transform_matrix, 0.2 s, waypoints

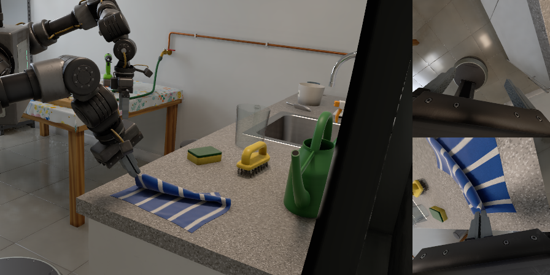R 438 -500 58, 45 28 -85, -73 -43 -53, 2. L 452 -71 99, 0 0 -100, 0 -100 0, 110. Camera 324 -1377 437, 30 90 -30, 95 -29 9
right matrix: 0.514 -0.729 0.451 0.438 -0.858 -0.433 0.277 -0.500 -0.007 -0.530 -0.848 0.058; gripper: 0.002
left matrix: 1.000 0.001 -0.001 0.452 0.001 -1.000 0.000 -0.071 -0.001 0.000 -1.000 0.099; gripper: 0.110

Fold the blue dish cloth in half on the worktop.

right matrix: 0.515 -0.708 0.483 0.418 -0.857 -0.426 0.290 -0.510 0.000 -0.563 -0.826 0.038; gripper: 0.000
left matrix: 1.000 0.001 0.000 0.452 0.001 -1.000 0.000 -0.071 0.000 0.000 -1.000 0.099
